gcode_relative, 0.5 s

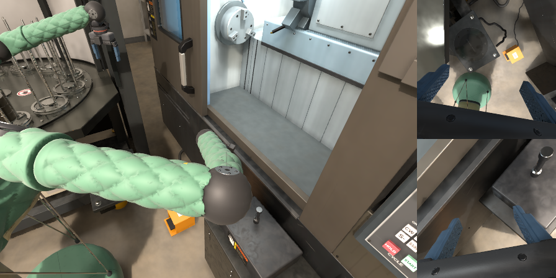R 547 -748 795, 13 -56 -82, -99 -14 -6, 80. L 807 -18 1146, 0 0 -100, 0 -100 0, 110. Camera -177 -833 1580, 74 20 -64, 27 -96 0

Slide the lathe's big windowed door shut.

T1 G91 G1 X76.2 Y84.2 Z43.3 A-1.9 B-3.5 C9.7 S80.1
T2 G91 G1 X0.2 Y0.0 Z-0.2
